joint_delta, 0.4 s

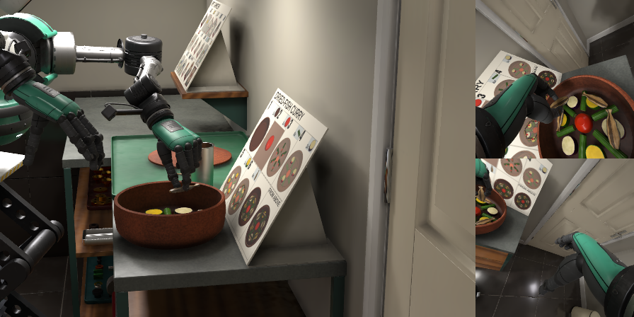R joints 73 128 -51 136 103 -55 17, 340 -400 247, 1 0 -100, 100 0 1, 96, tips 15 -12 123, 21 106 124, 4 106 125, -13 107 122, -28 104 102. L joints 94 26 -95 109 47 -53 52, 485 -98 114, 17 -8 -98, -70 70 -18, 8, tips 15 -31 124, 15 -61 125, 7 -45 63, -10 -43 56, -22 -42 51. Torso joints 239. Base. Camera 736 -1566 582, -9 96 -27, 100 9 0

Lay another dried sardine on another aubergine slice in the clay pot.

R500500499500500501500500t500500500i500500500r500500500 L479456499468458501522492t501492497i502508497m500500500r500500500l500500500 B500500500
